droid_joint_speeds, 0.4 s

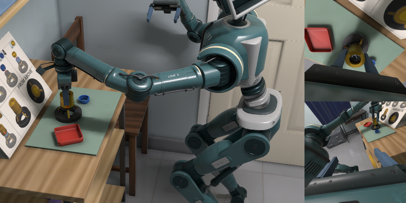R joints 48 31 -8 119 -69 92 -14, 362 -96 223, -8 92 -38, 99 4 -11, 110. L joints 89 45 -68 55 -103 107 33, 571 416 88, 0 0 -100, 43 -90 0, 50. Torso joints 254. Base. Camera -174 1726 1090, 25 -79 -56, -95 -31 2

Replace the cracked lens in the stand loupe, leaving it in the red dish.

[0.00, 0.00, 0.00, 0.00, 0.00, 0.00, 0.00, 0.00, -0.05, 0.00, 0.11, 0.02, -0.06, 0.02, 2.05, 0.64, 0.000, 0.000, 0.000, 0.000]
